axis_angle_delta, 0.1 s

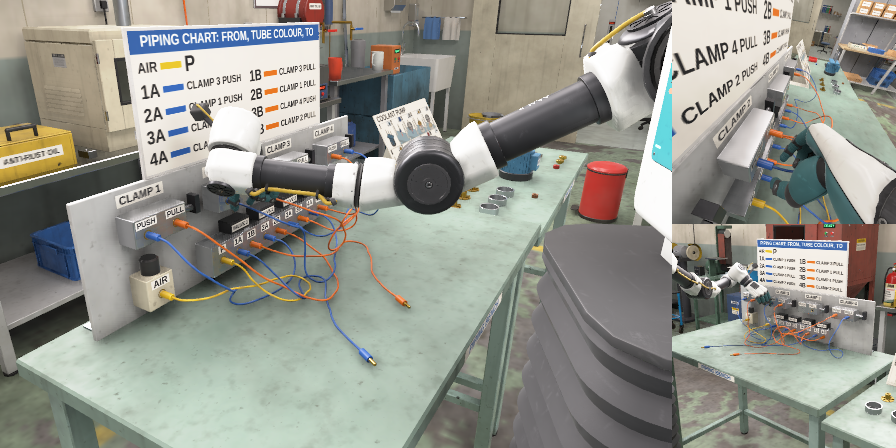R 639 -389 179, 40 -23 -89, -49 -87 0, 14, tips 15 26 124, 15 67 125, 7 44 74, -10 41 65, -21 39 59. Base. Camera 353 536 528, 10 -92 -38, -99 -11 1

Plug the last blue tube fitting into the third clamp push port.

position: 0.0 0.0 0.2; gripper: 1.4; thumb: 0.0 0.0 0.0; index: -0.1 0.0 0.0; middle: 0.0 0.0 0.0; ring: 0.0 -0.1 0.1; little: 0.0 0.0 0.0
base: 0.0 0.0 0.0
